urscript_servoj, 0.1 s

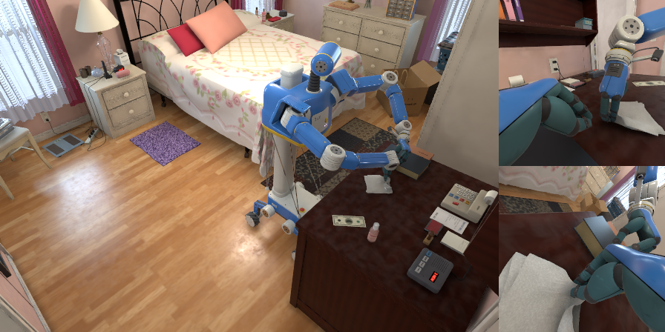R joints 78 32 -81 79 111 -51 -57, 551 74 855, 10 0 -100, -27 96 -3, 0, tips 13 35 125, 19 49 125, 5 52 126. L joints 59 81 -83 108 4 14 115, 545 169 908, -3 -68 -73, -89 36 -29, 0, tips 14 -41 124, 22 -50 125, 4 -50 125. Torso joints 575. Base. Camera 1011 -1387 2121, -55 51 -66, 69 72 -2
servoj([1.3541, 0.5500, -1.4128, 1.3745, 1.9349, -0.8839, -0.9893]) # right
rq_move(255) # right
set_thumb([0.013, 0.035, 0.125]) # right
set_index([0.019, 0.049, 0.125]) # right
set_middle([0.005, 0.052, 0.126]) # right
servoj([1.0278, 1.4206, -1.4545, 1.8909, 0.0760, 0.2428, 2.0017]) # left
rq_move(255) # left
set_thumb([0.014, -0.041, 0.124]) # left
set_index([0.022, -0.050, 0.125]) # left
set_middle([0.004, -0.050, 0.125]) # left
set_torso([0.575])
set_base([0.000, 0.000, 0.0000])

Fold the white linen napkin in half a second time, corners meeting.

servoj([1.3529, 0.5494, -1.4128, 1.3728, 1.9353, -0.8838, -0.9909]) # right
set_thumb([0.015, 0.037, 0.123]) # right
set_index([0.021, 0.058, 0.127]) # right
set_middle([0.004, 0.060, 0.125]) # right
servoj([1.0286, 1.4201, -1.4553, 1.8900, 0.0758, 0.2433, 2.0024]) # left
set_thumb([0.015, -0.043, 0.123]) # left
set_index([0.021, -0.048, 0.125]) # left
set_middle([0.004, -0.049, 0.125]) # left
set_base([0.000, 0.000, 0.0002])
